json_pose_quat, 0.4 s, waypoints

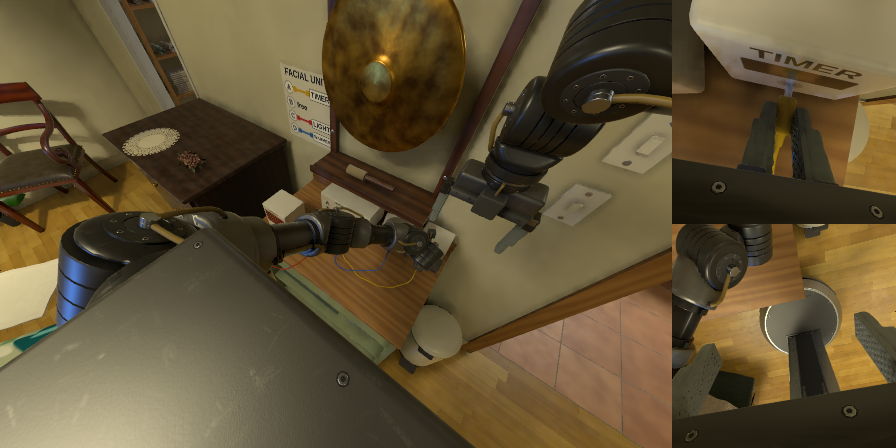R 455 9 467, 0 0 -100, 0 -100 0, 110. L 641 45 47, 50 0 -87, 0 -100 0, 14. Base. Camera 108 47 798, 49 38 -78, 61 -79 0
{"right": {"position": [0.455, 0.009, 0.467], "rotation": [0.000, 1.000, 0.000, 0.001], "gripper": 0.110}, "left": {"position": [0.641, 0.045, 0.047], "rotation": [0.001, 0.966, -0.001, 0.257], "gripper": 0.014}, "base": [0.000, 0.000, 0.000]}

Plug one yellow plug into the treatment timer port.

{"right": {"position": [0.457, 0.009, 0.467], "rotation": [0.000, 1.000, 0.000, 0.000]}, "left": {"position": [0.656, 0.045, 0.046], "rotation": [0.001, 0.966, -0.001, 0.258], "gripper": 0.000}}
